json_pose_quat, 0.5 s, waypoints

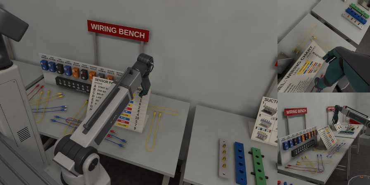R 605 100 322, -7 67 -74, 29 -69 -66, 64, tips 15 8 122, 21 88 123, 4 86 123, -12 86 120, -28 90 104. Base. Camera -271 -493 1047, 68 45 -58, 59 -81 6
{"arm": {"position": [0.605, 0.100, 0.322], "rotation": [0.360, -0.920, -0.151, -0.022], "gripper": 0.064, "thumb": [0.015, 0.008, 0.122], "index": [0.021, 0.088, 0.123], "middle": [0.004, 0.086, 0.123], "ring": [-0.012, 0.086, 0.120], "little": [-0.028, 0.090, 0.104]}, "base": [0.000, 0.000, 0.000]}

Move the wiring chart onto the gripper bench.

{"arm": {"position": [0.627, 0.158, 0.333], "rotation": [0.417, -0.767, -0.486, 0.046], "gripper": 0.058, "thumb": [0.015, 0.011, 0.122], "index": [0.021, 0.082, 0.123], "middle": [0.004, 0.081, 0.123], "ring": [-0.012, 0.082, 0.120], "little": [-0.028, 0.085, 0.106]}}
